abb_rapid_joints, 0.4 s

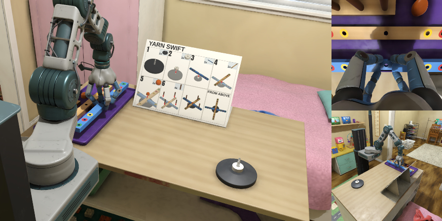R joints -23 17 27 113 0 40 53, 571 105 59, 0 0 -100, 69 -72 0, 44, tips 0 -26 156, 26 0 157, 0 37 157, -37 0 157. Torso joints 585. Base. Camera -529 -485 773, 82 24 -51, 32 -95 7
MoveAbsJ [-23.1,16.6,27.0,113.3,0.1,39.8,52.5], vmax, fine, tool0;
g_MoveTo 44.0;
Set_thumb [0.0,-26.3,156.1];
Set_index [26.4,0.0,156.7];
Set_middle [0.0,36.7,156.8];
Set_ring [-37.0,0.0,156.7];
Set_torso [584.8];
Set_base [0.0,0.0,0.0];

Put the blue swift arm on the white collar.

MoveAbsJ [-22.0,16.3,24.6,114.2,0.1,41.3,48.6], vmax, fine, tool0;
g_MoveTo 29.2;
Set_thumb [0.0,-9.0,148.1];
Set_index [-1.7,0.0,141.5];
Set_middle [0.0,7.2,144.1];
Set_ring [-8.8,0.0,144.6];
Set_base [0.2,0.0,0.0];
